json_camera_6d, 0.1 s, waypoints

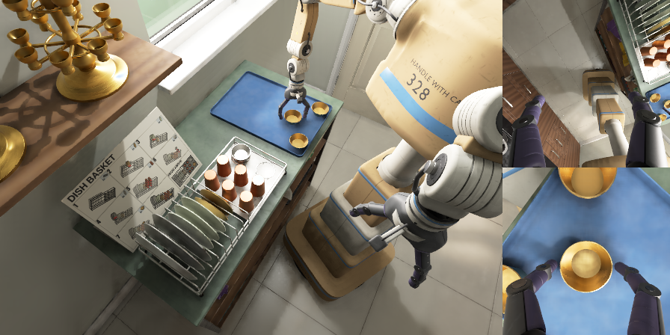R 188 -233 1293, 1 72 70, -100 6 -4, 90, tips 0 -54 146, 0 53 147. L 239 139 516, 0 53 85, -52 -73 45, 126, tips 0 75 146, 0 -74 147. Base. Camera 1848, 1 -53 -85
{"right": {"position": [0.188, -0.233, 1.293], "rotation": [0.075, 0.695, -0.715, -0.997, 0.062, -0.044], "gripper": 0.090, "thumb": [0.000, -0.054, 0.146], "index": [0.000, 0.053, 0.147]}, "left": {"position": [0.239, 0.139, 0.516], "rotation": [-0.856, 0.437, -0.277, -0.517, -0.727, 0.451], "gripper": 0.126, "thumb": [0.000, 0.075, 0.146], "index": [0.000, -0.074, 0.147]}, "base": [0.000, 0.000, 0.000]}

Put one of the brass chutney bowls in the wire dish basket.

{"right": {"position": [0.189, -0.233, 1.291], "rotation": [0.086, 0.695, -0.714, -0.996, 0.067, -0.055], "gripper": 0.083, "thumb": [0.000, -0.048, 0.146], "index": [0.000, 0.048, 0.147]}, "left": {"position": [0.239, 0.139, 0.516], "rotation": [-0.856, 0.436, -0.277, -0.517, -0.728, 0.450], "gripper": 0.126, "thumb": [0.000, 0.075, 0.146], "index": [0.000, -0.074, 0.147]}, "base": [0.000, 0.000, 0.000]}
